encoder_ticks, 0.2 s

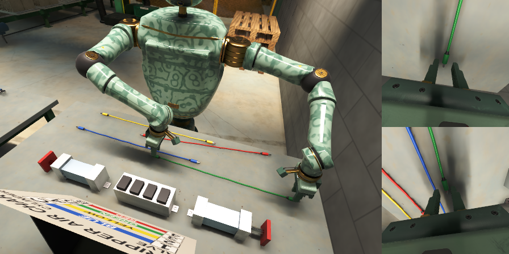R joints 94 1 -115 91 -117 87 -24, 395 11 896, 0 -14 -99, 100 -2 0, 26. L joints 92 78 -112 80 -116 76 -107, 410 588 896, 0 13 -99, -100 3 0, 30. Torso joints 364. Base. Camera 869 261 1532, -72 -16 -68, -28 96 7
3118,2063,745,3082,711,3040,1778,26,3093,2931,770,2964,727,2913,829,30,364,0,0,2048

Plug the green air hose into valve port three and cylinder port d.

3090,2055,730,3059,697,3019,1784,26,3052,2912,769,2940,750,2861,847,30,364,0,0,2048
